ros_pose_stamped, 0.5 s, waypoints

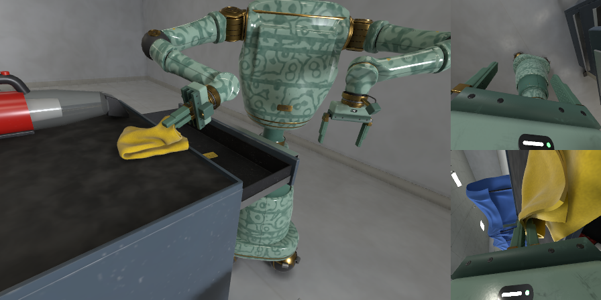R 546 -350 1026, 75 -57 -34, -33 12 -94, 6. L 360 149 954, 0 0 -100, 0 -100 0, 110. Camera 1074 -196 1241, -89 -2 -45, -6 100 8
right_pose: {position: {x: 0.5465, y: -0.3505, z: 1.0264}, orientation: {x: -0.401, y: 0.712, z: -0.530, w: 0.226}}
right_gripper: {position: 0.0056}
left_pose: {position: {x: 0.3605, y: 0.1492, z: 0.9537}, orientation: {x: 1.000, y: 0.000, z: 0.000, w: 0.002}}
left_gripper: {position: 0.1100}

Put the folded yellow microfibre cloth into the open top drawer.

right_pose: {position: {x: 0.5382, y: -0.3478, z: 1.0176}, orientation: {x: -0.385, y: 0.717, z: -0.530, w: 0.238}}
right_gripper: {position: 0.0031}
left_pose: {position: {x: 0.3604, y: 0.1497, z: 0.9537}, orientation: {x: 1.000, y: 0.000, z: 0.000, w: 0.000}}
